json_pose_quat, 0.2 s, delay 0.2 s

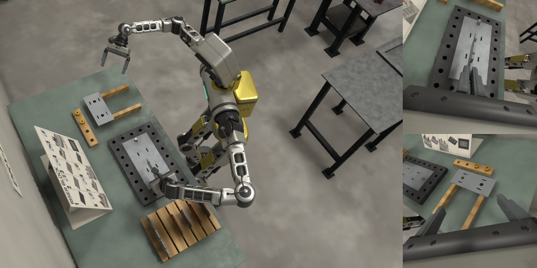R 518 -326 160, 42 65 -64, 84 -54 0, 108. L 385 299 131, 18 -68 -72, -94 -34 8, 5. Base. Camera 514 955 1658, -21 -47 -86, -97 22 12
{"right": {"position": [0.518, -0.326, 0.160], "rotation": [0.203, -0.795, -0.435, -0.372], "gripper": 0.108}, "left": {"position": [0.385, 0.299, 0.131], "rotation": [0.248, 0.766, -0.520, 0.284], "gripper": 0.005}, "base": [0.000, 0.000, 0.000]}

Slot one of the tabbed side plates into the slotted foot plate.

{"right": {"position": [0.517, -0.326, 0.160]}, "left": {"position": [0.390, 0.206, 0.118], "rotation": [0.264, 0.766, -0.517, 0.276], "gripper": 0.000}}
